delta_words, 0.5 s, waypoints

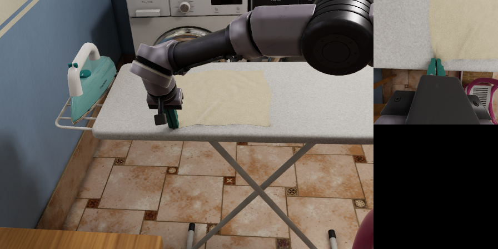R -87 660 852, 7 93 35, 99 -1 -16, 2. Camera 1554, -5 62 79, 100 8 0

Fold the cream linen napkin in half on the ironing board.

R right 15 up 30 tipaway 0 open 3
